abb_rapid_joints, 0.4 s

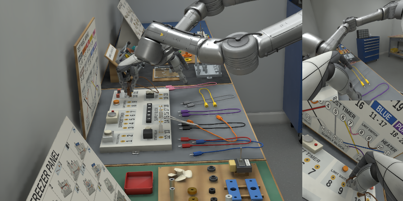R joints 75 33 -91 72 48 -50 76, 822 -111 80, 0 0 -100, 100 0 0, 0, tips 17 39 134, 17 60 136, 7 49 67, -11 47 60. L joints 64 34 -51 73 127 -84 -43, 590 31 178, -54 -19 -82, 8 96 -28, 48, tips 12 -8 135, 16 -99 136, 7 -47 80, -11 -44 71. Torso joints 803. Base. Camera 664 1831 734, 3 -94 -34, -100 -2 -5
T_ROB_R: MoveAbsJ [74.8,33.2,-91.4,71.7,47.7,-49.6,76.1], vmax, fine, tool0;
T_ROB_R: g_MoveTo 0.0;
T_ROB_R: Set_thumb [16.6,38.7,134.3];
T_ROB_R: Set_index [17.3,59.9,136.1];
T_ROB_R: Set_middle [7.2,48.6,67.4];
T_ROB_R: Set_ring [-10.8,46.9,60.0];
T_ROB_L: MoveAbsJ [63.6,33.7,-50.7,72.9,127.3,-83.8,-43.2], vmax, fine, tool0;
T_ROB_L: g_MoveTo 48.5;
T_ROB_L: Set_thumb [11.6,-8.3,134.8];
T_ROB_L: Set_index [15.7,-98.6,135.9];
T_ROB_L: Set_middle [6.5,-47.3,79.9];
T_ROB_L: Set_ring [-10.7,-43.7,71.5];
Set_torso [803.3];
Set_base [0.0,0.0,0.0];

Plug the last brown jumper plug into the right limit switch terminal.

T_ROB_R: g_MoveTo 0.4;
T_ROB_R: Set_thumb [21.3,76.6,115.8];
T_ROB_R: Set_index [25.6,21.8,114.1];
T_ROB_R: Set_middle [7.2,48.3,67.7];
T_ROB_R: Set_ring [-10.8,46.3,60.4];
T_ROB_L: g_MoveTo 72.9;
T_ROB_L: Set_thumb [8.9,9.5,132.9];
T_ROB_L: Set_index [15.7,-112.6,133.9];
T_ROB_L: Set_middle [6.6,-47.3,79.7];
T_ROB_L: Set_ring [-10.7,-43.7,71.6];
